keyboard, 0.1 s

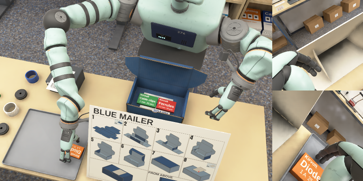R -220 918 327, 3 100 -1, -32 0 -95, 65, tips 13 0 104, 18 78 105, 3 78 106. L 243 683 393, -31 90 30, 25 -23 94, 47, tips 13 -9 104, 17 -69 106, 3 -69 105. Base. Camera 1717, 1 84 54, 100 -2 0

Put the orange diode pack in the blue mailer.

R> x4 thumb 0 3 0 index 0 -2 0 middle 0 -1 0
